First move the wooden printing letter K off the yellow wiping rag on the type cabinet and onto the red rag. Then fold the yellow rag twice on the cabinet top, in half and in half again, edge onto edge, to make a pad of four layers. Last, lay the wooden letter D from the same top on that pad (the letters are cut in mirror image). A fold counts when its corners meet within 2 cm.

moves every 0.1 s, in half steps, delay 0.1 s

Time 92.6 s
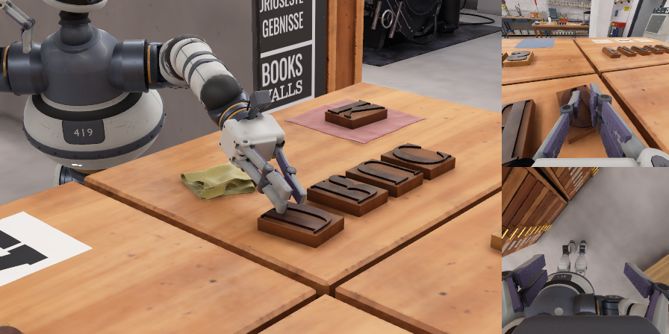C522 R376599643500600500400500499120e318572661 L513623523543538418413495452015e470602635

L500502500
L500504500
hold
L499502502
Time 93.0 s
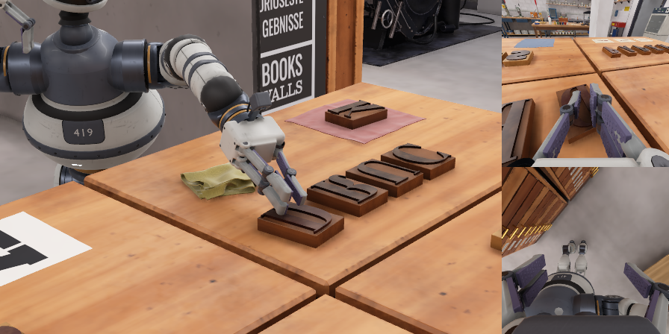C522 R376599643500600500400500499120e318572661 L513624523543538418413495452015e470602635

L496502505
L494502511
L492504516
L491504520
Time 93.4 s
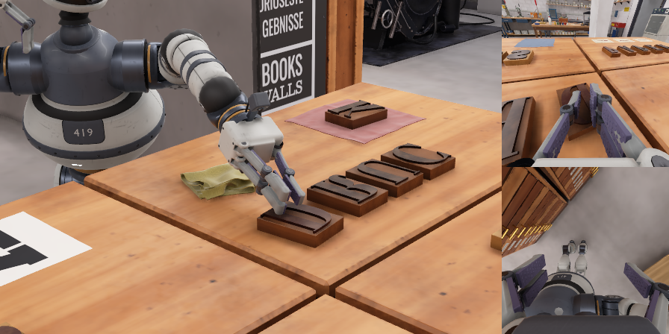C522 R376599643500600500400500499120e318572661 L512624524543538418413495452015e468599636

L490504524
L486504527
L486504527
L487504525
